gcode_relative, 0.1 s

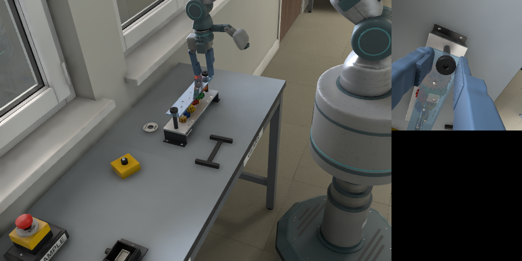R 534 177 131, -8 -2 -100, -92 -39 8, 33. Base. Camera -342 1108 858, 57 -55 -61, -73 -68 -8

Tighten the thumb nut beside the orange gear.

G91 G1 X2.0 Y-2.3 Z0.1 A0.0 B0.0 C12.6 S32.7
